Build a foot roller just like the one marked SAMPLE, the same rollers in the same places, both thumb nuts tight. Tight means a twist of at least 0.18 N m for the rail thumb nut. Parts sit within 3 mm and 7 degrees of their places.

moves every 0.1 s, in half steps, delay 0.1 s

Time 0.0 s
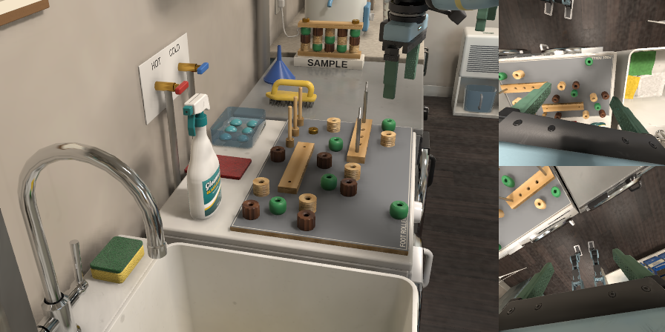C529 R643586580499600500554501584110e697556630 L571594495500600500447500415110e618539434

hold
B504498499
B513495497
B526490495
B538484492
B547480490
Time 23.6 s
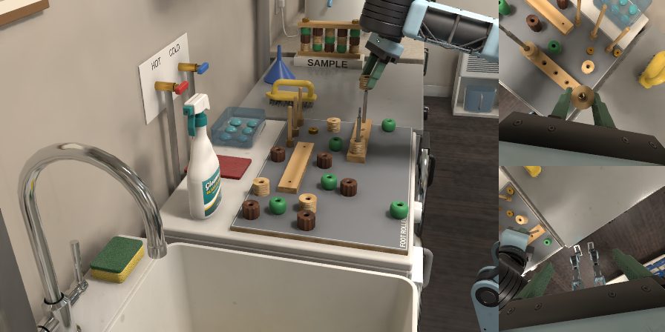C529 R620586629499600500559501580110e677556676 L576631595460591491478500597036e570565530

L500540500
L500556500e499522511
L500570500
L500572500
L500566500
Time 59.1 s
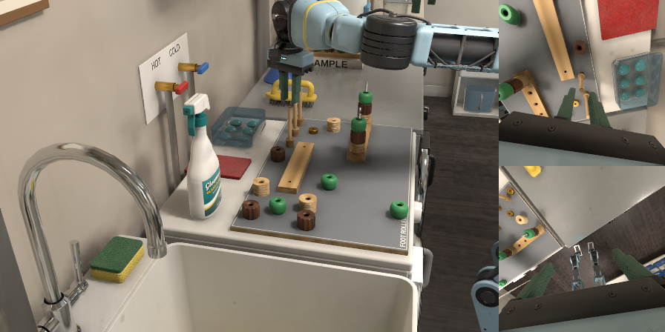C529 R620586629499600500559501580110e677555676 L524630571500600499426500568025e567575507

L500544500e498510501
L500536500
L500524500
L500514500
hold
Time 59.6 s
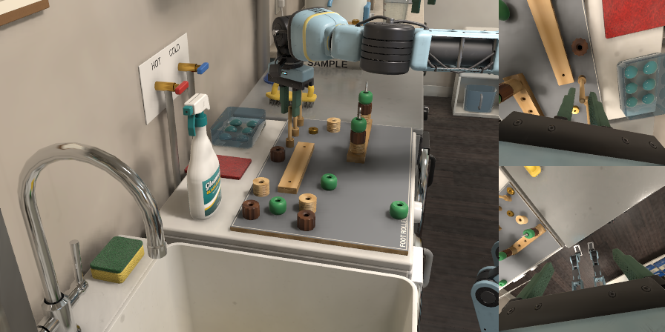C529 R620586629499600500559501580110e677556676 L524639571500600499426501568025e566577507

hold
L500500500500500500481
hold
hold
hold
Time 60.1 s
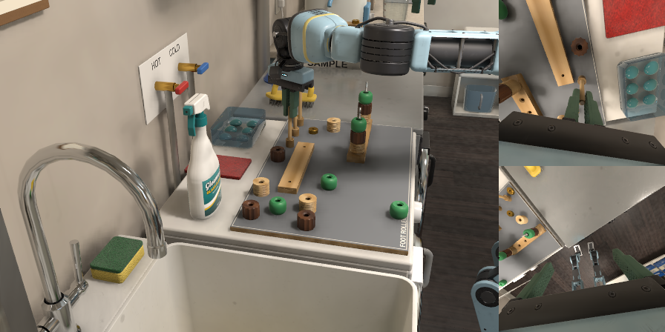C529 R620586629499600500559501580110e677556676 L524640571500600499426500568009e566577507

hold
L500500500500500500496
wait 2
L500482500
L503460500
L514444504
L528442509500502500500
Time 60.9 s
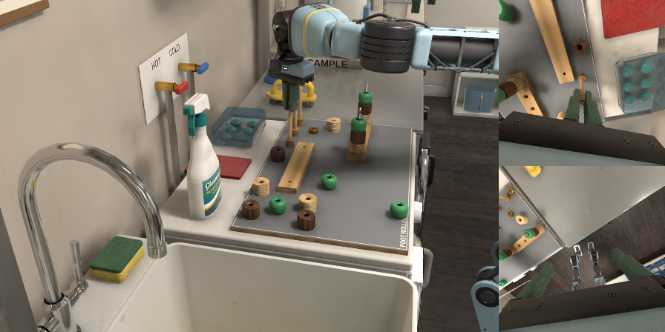C529 R620586629499600500559501580110e677556676 L525632571500600499426500567009e567575506

L554462518500504500500
L576488524500504500500e503486487
L590506525499506498500e502490490
L595510529e502492496
L596514530502504499500
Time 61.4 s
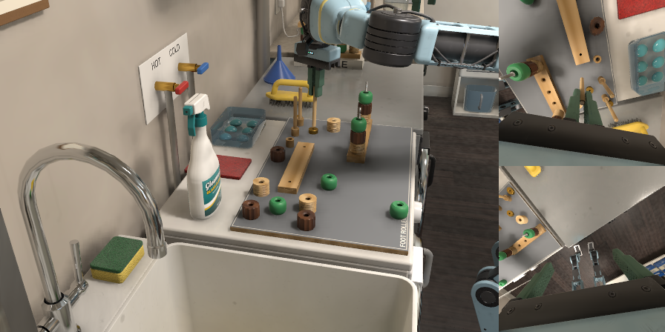C529 R620586629499600500559501580110e677555676 L546629577499600499429500570009e567571503

L594514530502506499500
L587512528500506500500
L580510526499504498500
L559508519
L537506511502502499500
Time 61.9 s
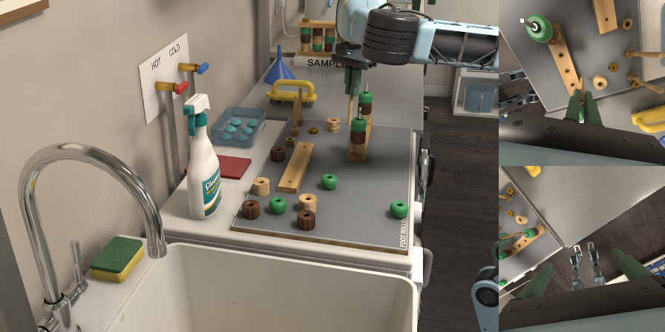C529 R620586629499600500559501580110e677556676 L568632584499600499432500573009e567571507

L518504503
L506500501500502500500
hold
L498500501
L501502502
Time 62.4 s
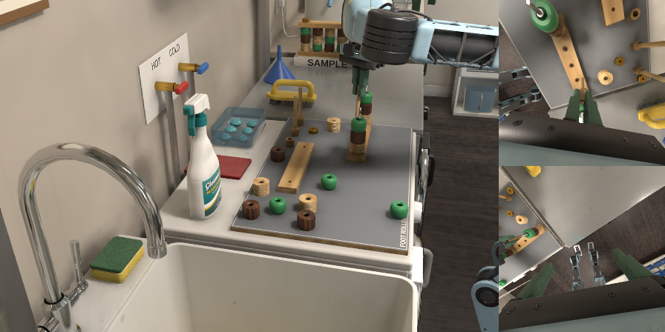C529 R620586629499600500559501580110e677556676 L570632585499600500433500574009e567571508

L513508500
L526514500e501494504
L520518499e500502503
L510522500e499506506
L503524500e498512504
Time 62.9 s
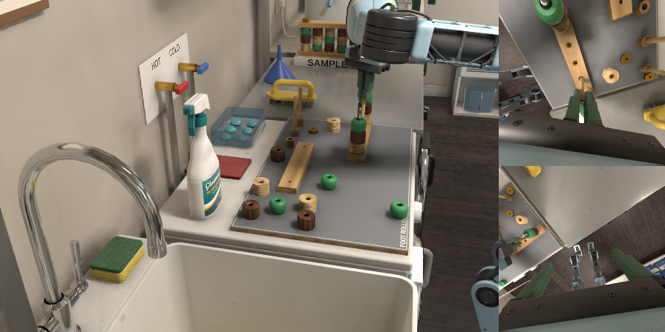C529 R620586629499600500559501580110e677556676 L574636585499600499433500574009e567572508

L498520501e498510501
hold
L500502500
hold
hold
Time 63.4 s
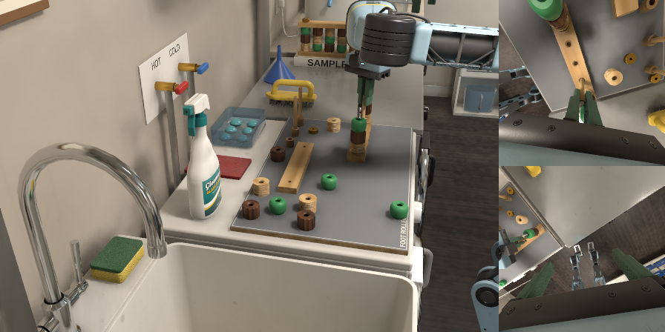C529 R620586629499600500559501580110e677556676 L574639585499600500433500574009e567573509

L498500501500500500517
hold
L500502500
hold
L500496500
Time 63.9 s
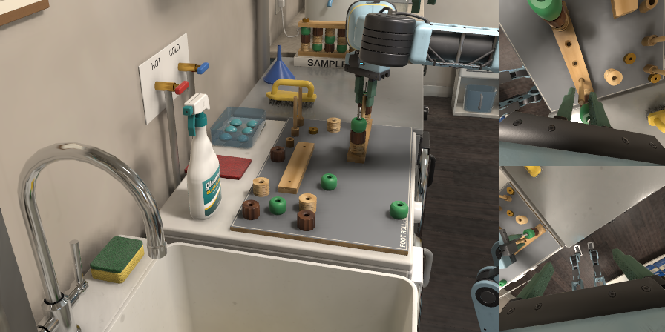C529 R620586629499600500559501580110e677556676 L574639585499600499433500574026e567573509

L500480500
L500460500499498498500
L494438499
L483430501500498500500
L457448501500496500500
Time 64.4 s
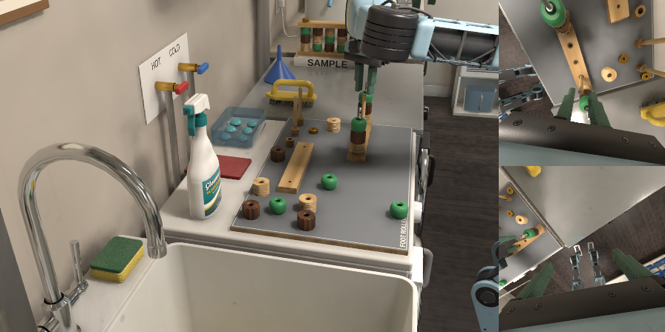C529 R620586629499600500559501580110e677556676 L572626585500600499432500573026e567569508

L431476504500494500500e501492502
L413500506500490500500e500498510
L403514507500490500500
L400516506500490500500
L399522505500488500500
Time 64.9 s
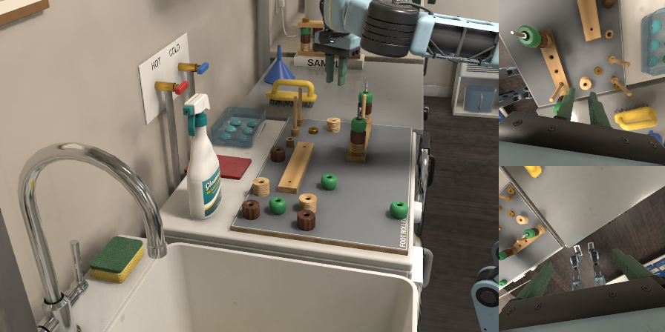C529 R620586629499600500559501580110e677555676 L549626586501600499426501567026e567570512

L404516505501490502500
L416516504500492503500
L436512503500494503500
L458508503501496502500
L480504504
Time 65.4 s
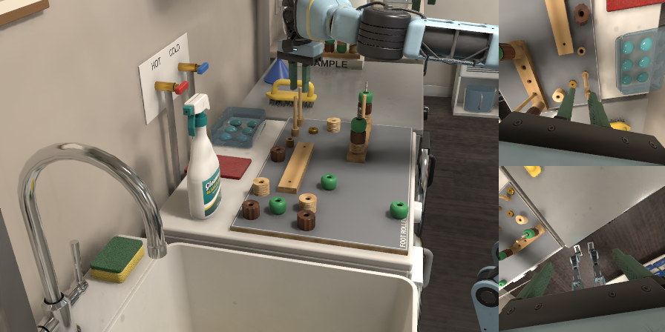C529 R620586629499600500559501580110e677555676 L529629587501600499421501562026e567574520

hold
hold
hold
L499520498498498501500e500498500
L499540498
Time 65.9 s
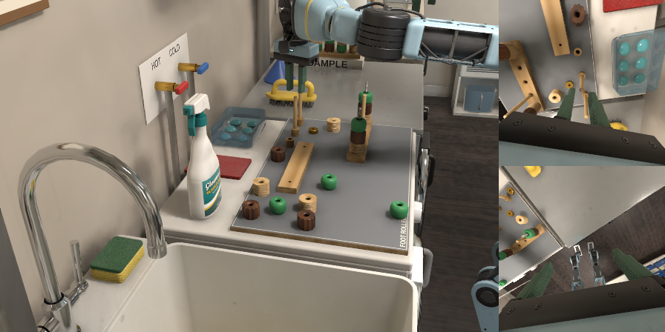C529 R620586629499600500559501580110e677555676 L528631587500600499421500561026e567574521

L500544500
L500536500
L500526500
L500514500
hold
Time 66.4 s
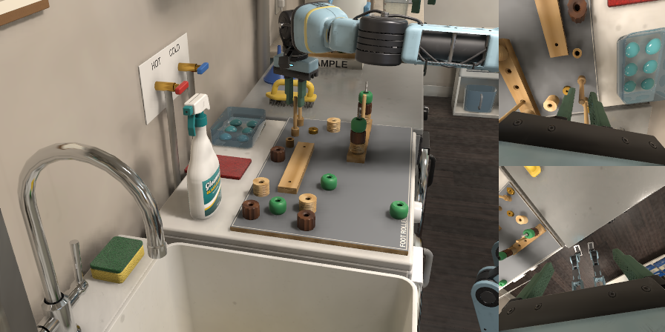C529 R620586629499600500559501580110e677555676 L528639587500600499421501561026e567577521

L500502500
L500500500500500500480
hold
L500500500
hold
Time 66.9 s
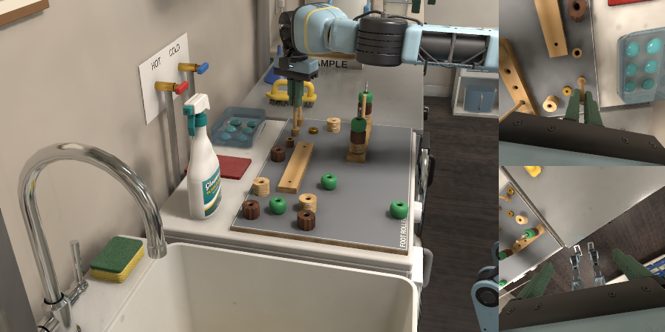C529 R620586629499600500559501580110e677555676 L528640587500600499421500561009e567577521

hold
L500500500500500500496
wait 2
L500480500
L502456499500502500500
L516442495500504500500
L538444490500506500500
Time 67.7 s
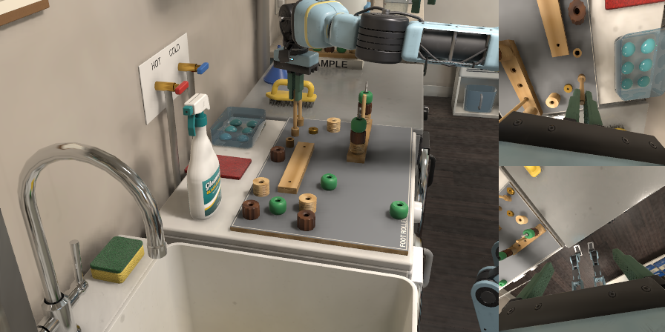C529 R620586629499600500559501580110e677555676 L529633587500600499421500562009e567576521

L565466481500512500500e501474450
L588494475500516500500e501486440
L600512471499518498500e502496439
L604516470500520497500e503502446
L598516472500518497500e503504456
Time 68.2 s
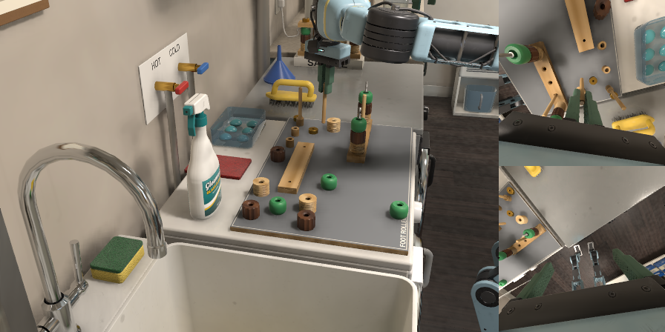C529 R620586629499600500559501580110e677555676 L553629580499600499432500573009e567571504

L590516474499516498500e504502466
L569512480499512498500
L544506488500508497500
L522506495
L507502499500502500500
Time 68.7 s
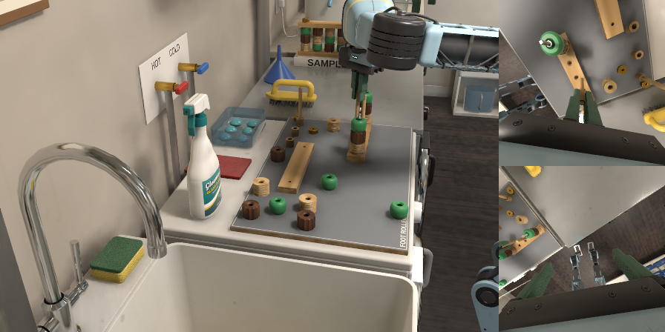C529 R620586629499600500559501580110e677556676 L569632576500600500439500579009e568571499

hold
hold
L507508492
L513518487
L510522490
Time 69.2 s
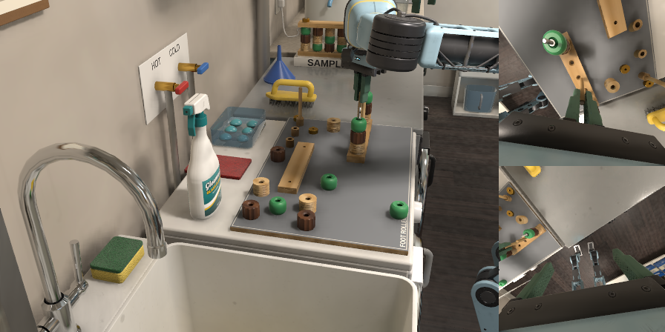C529 R620586629499600500559501580110e677556676 L571634574499600499440500580009e568572497

L503522495
L502522499
L500520500
L498512501
hold
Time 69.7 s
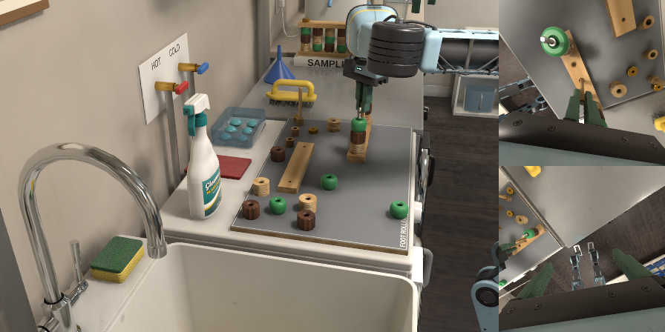C529 R620586629499600500559501580110e677556676 L571639573500600499440500580009e568575497

hold
L500502500500500500517
hold
hold
hold
L500488500
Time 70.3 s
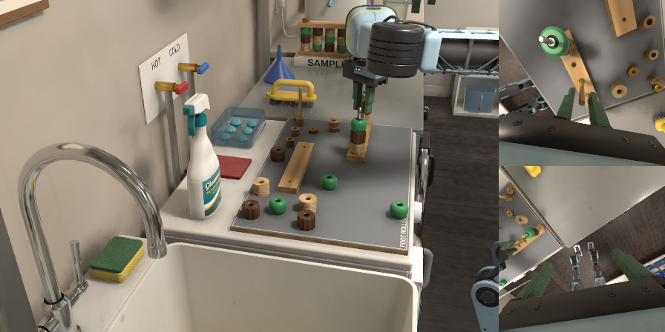C529 R620586629499600500559501580110e677556676 L571639574500600499440501580026e568575497

L500468500
L497444503
L491426508500498500500e504466502
L475434520500492500500e502466519
L453464538500486500500e497482538
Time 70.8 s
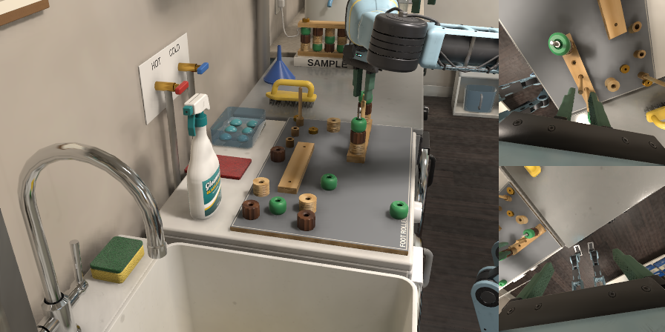C529 R620586629499600500559501580110e677556676 L570628574500600500439500579026e568570497

L433492554500484500500e494496556
L422510563499480498500e494504572
L419516565500478500500e496508578
L418520567501478502500e500512582
L418520564501480502500e504518587
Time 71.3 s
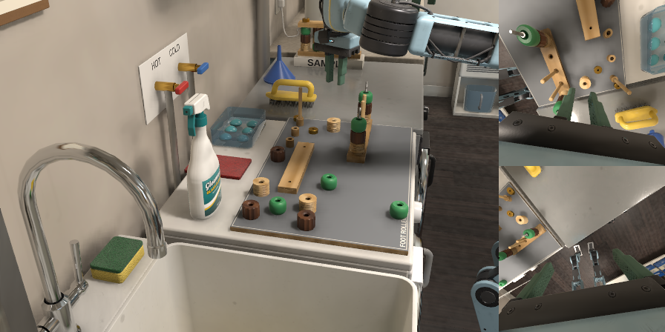C529 R620586629499600500559501580110e677556676 L550625591501600499425501566026e568569518

L424520562501480502500e509518588
L439516549501484502500
L458512534500488503500
L475504520
L489504509501498502500
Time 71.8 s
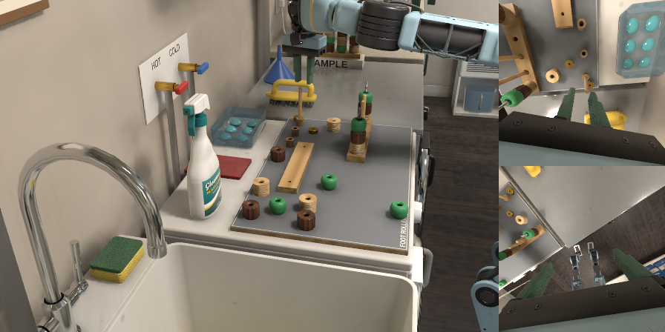C529 R620586629499600500559501580110e677556676 L534629604500600499416501555026e570573537

hold
hold
hold
L500520500
L499540498
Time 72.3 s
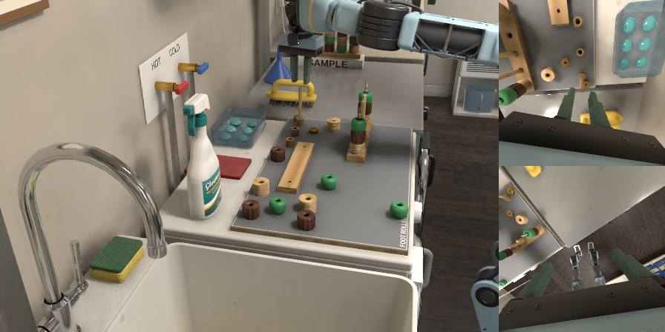C529 R620586629499600500559501580110e677556676 L533630604500600500416500554026e570574537

L499546498
L499538498
L500524500
L500512500
L500504500
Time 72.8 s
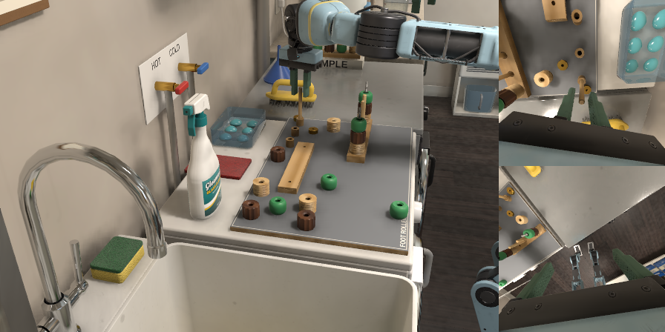C529 R620586629499600500559501580110e677556676 L533639604500600500416500554026e570579536

L500502500
hold
L500500500498500501480
hold
L500500500500500500500
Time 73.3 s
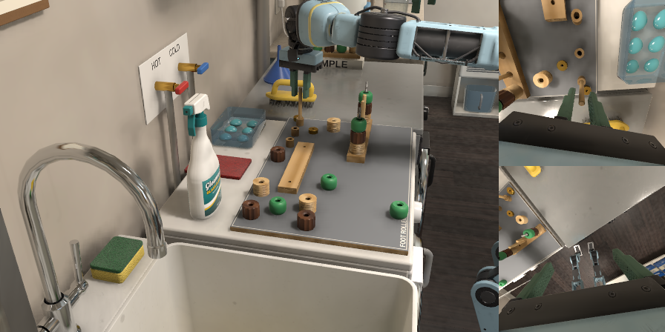C529 R620586629499600500559501580110e677556676 L533640604499600499416500554010e570579537

hold
hold
hold
L500480500500500500496
L502458499e502474499
L510442490500502500500e499462486
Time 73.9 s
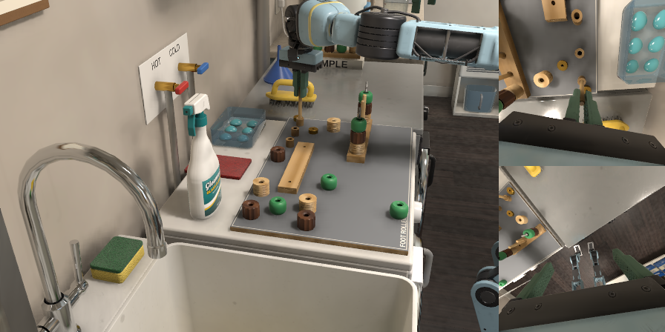C529 R619586629499600500559501580110e677556676 L533637604500600499416500554009e570576536

L521442475500504500500
L539462453500508500500
L555488435499512498500
L562506424500514497500e491492399
L565512419500516497500
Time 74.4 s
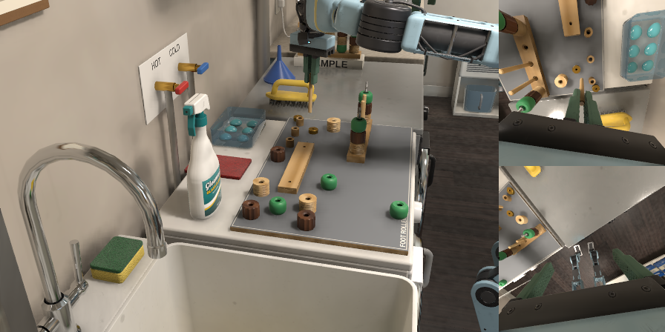C529 R620586629499600500559501580110e677556676 L543627592499600499420500560009e567570516

L570516418499516498500
L570516421499516498500
L565514424499514498500
L556512432499512498500e513502427
L541510449499510498500
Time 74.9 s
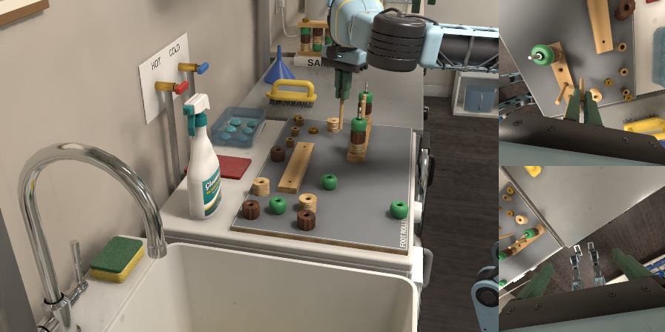C529 R620586629499600500559501580110e677556676 L561631571499600499429500571009e569572492

L528508467499506498500
L514504486
L505502496500502500500
hold
hold
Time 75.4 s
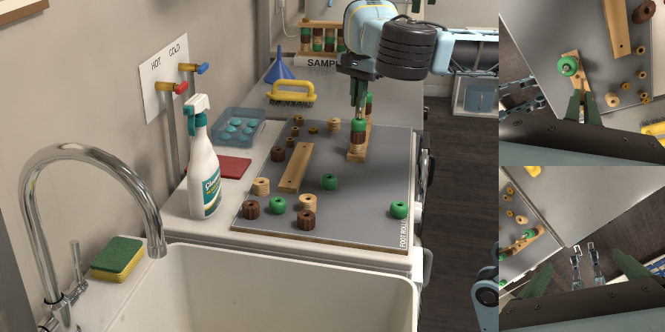C529 R620586629499600500559501580110e677556676 L566632565500600499433500574009e570573488

L507508492
L513516484
L510522487
L503522495
L502522499
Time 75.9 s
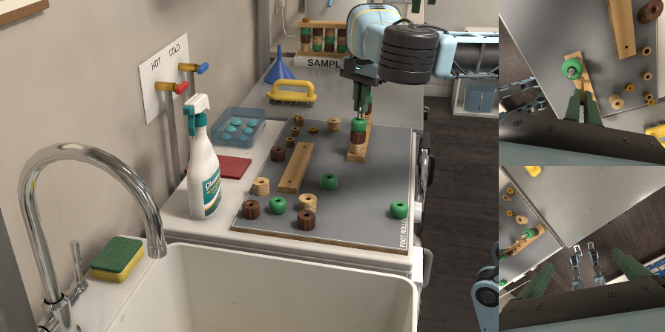C529 R620586629499600500559501580110e677556676 L568636562500600499433500574009e571575486

L501520502
hold
L500502500
hold
hold
L500502500500500500517
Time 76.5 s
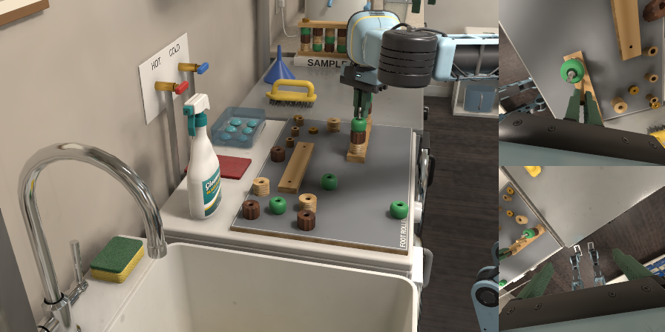C529 R620586629499600500559501580110e677556676 L568639562499600499433500574009e571576486

hold
hold
hold
L500490500
L500472500
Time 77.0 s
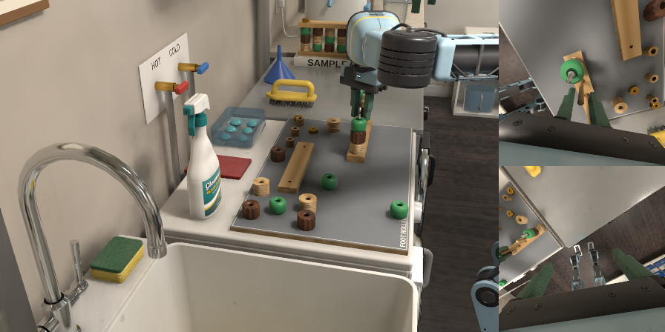C529 R620586629499600500559501580110e677556676 L568639562500600499433500574026e571575486

L499454498
L497442497
L493444485e509476485
L482456468
L473476450499502498524
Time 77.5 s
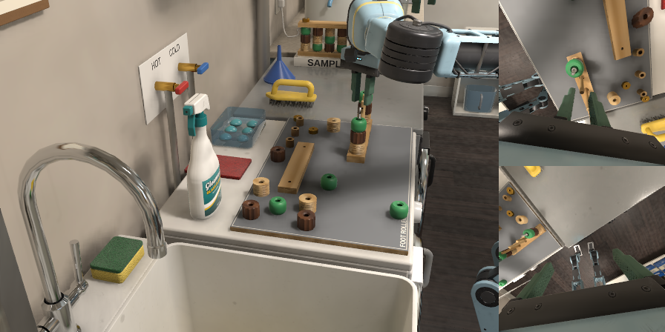C529 R620586629499600500559501580110e677555676 L567625560499600500433500574026e573571482

L464496434500504497500
L460512425500504500500
L458534423500504500500
L460550425500504500500
L461556429500504500500
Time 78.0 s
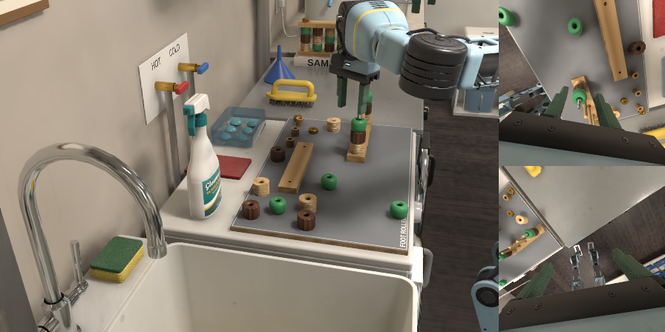C529 R620586629499600500559501580110e677555676 L556629541501600500435501576050e580577466

L462560431498504501500
L463562432498504501500
L466558435500504500500
L468554438500504500500
L474544452
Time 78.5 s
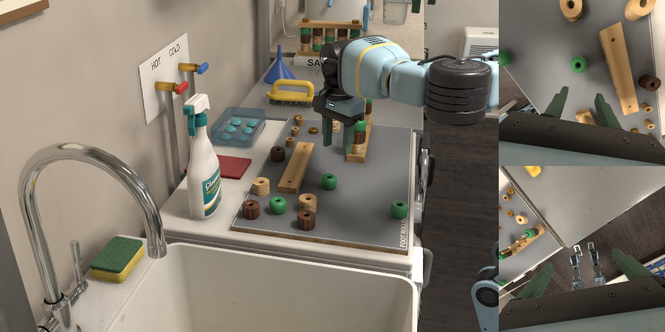C529 R620586629499600500559501580110e677555676 L546645522501600500439501579050e587583456

L481532467
L491516482500502503500
L497506493
L499500498500500500500
hold
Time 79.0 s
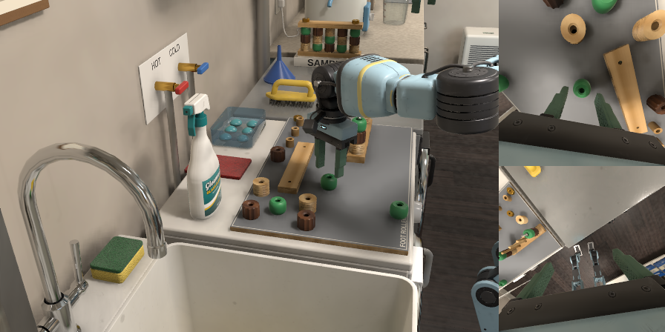C529 R620586629499600500559501580110e677555676 L543651516500600499440501580050e588584455

hold
L501514502
L501526502
L500528500
L500522500
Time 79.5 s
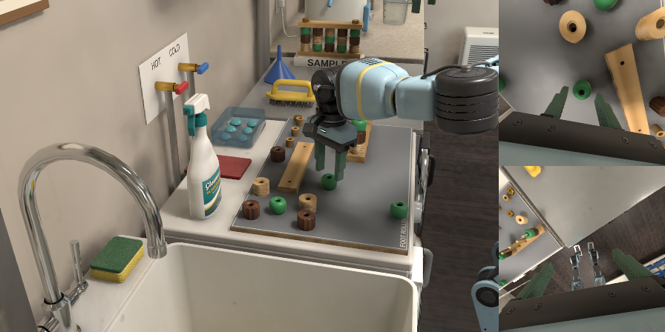C529 R620586629499600500559501580110e677555676 L543654516501600499440501580050e588584455

L500516500
L500510500
hold
hold
L500500500500500500479
